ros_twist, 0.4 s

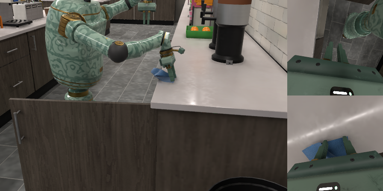R 593 -151 887, 30 -2 -95, -11 -99 -1, 46. L 386 256 1107, 1 -29 -96, -100 0 -1, 14. Camera 659 -1584 1366, -14 91 -38, 99 16 1

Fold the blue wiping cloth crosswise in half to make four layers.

right_twist: {linear: {x: -0.105, y: -0.008, z: 0.000}, angular: {x: -0.02, y: -0.01, z: 0.22}}
right_gripper: {position: 0.046}
left_twist: {linear: {x: 0.000, y: 0.000, z: 0.000}, angular: {x: 0.00, y: 0.00, z: 0.00}}
left_gripper: {position: 0.014}
